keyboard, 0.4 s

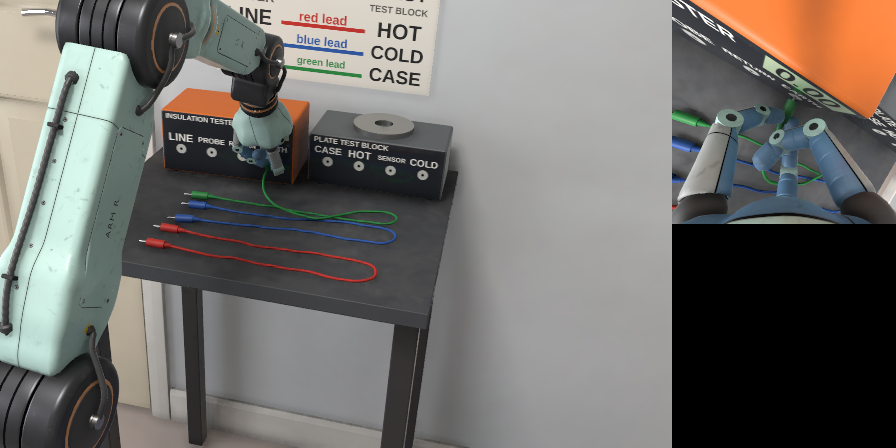R -87 512 1177, 7 87 48, 99 0 -14, 12, tips 0 -8 139, -18 -10 95, -2 13 143. Camera 1366, 3 47 88, 100 -6 0

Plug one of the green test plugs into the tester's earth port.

> d1 w4 x2
